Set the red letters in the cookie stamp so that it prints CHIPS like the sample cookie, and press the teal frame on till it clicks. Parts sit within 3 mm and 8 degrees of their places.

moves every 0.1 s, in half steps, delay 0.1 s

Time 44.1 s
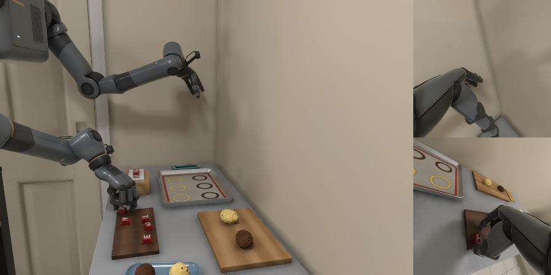C512 R439600457500600500592500461019t517522624i526571625m506544575r487540567e376516394 L495520574539591511492515402096t517513622i529394623m506393625r482393621e389512549

hold
hold
Ri500499499
hold
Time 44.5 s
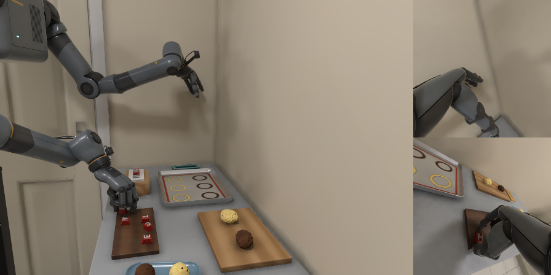C512 R439601457500600500592500461019t517522624i526571625m506544575r487540567e376517395 L494520574539591511492515402096t517513622i529394623m506393625r482393621e389512549

R498498502
R497492504e505496495
R498492502
hold
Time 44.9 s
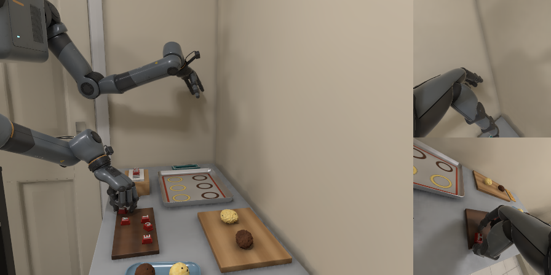C512 R439601458500600500592500461019t517522624i526570624m506544575r487540567e376516395 L495520574539591511492515402096t517513622i529394623m506393625r482393621e389512549

hold
hold
Rt500505500i500497501
hold
Ri500496500
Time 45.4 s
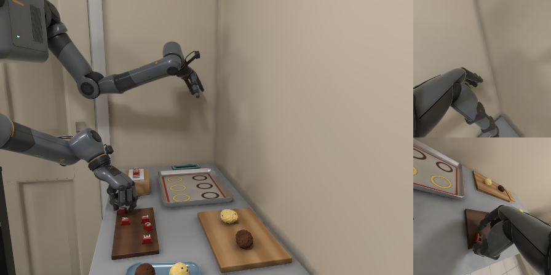C512 R439600458500600500592500461016t517524624i526569625m506544575r487540567e376516394 L495520574539591511492515401096t517513622i529394623m506393625r482393621e389512549

Rt500504500i500494500
Rt500504500i500494500
Ri500495500
Rt500504500i500494500
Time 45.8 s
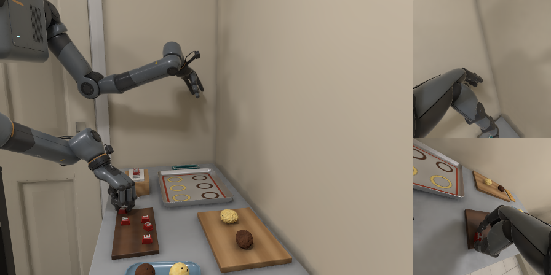C512 R439600458500600500592500461008t517529624i525563625m506544575r487540567e376516394 L495520574539591511492515401096t517513622i529394623m506393625r482393621e389512549

Rt500501500i500497499
Rt500504499i499494498m500500499r500500499
Rt501506498i500493497m500500497r500500497
Rt501508498
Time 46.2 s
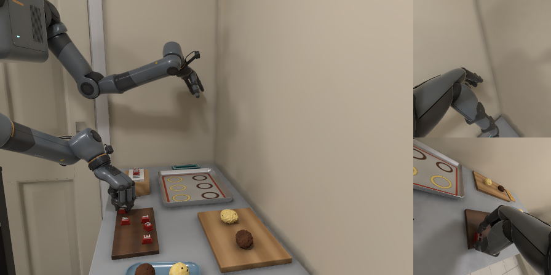C512 R439600458500600500592500461006t517529624i525560625m506544574r487540566e376516394 L495520574539591511492515401096t517513622i529394623m506393625r482393621e389512549

Rm500500497r500500497
Rm500500497r500500497
Ri499493498m500500497r500500497
hold
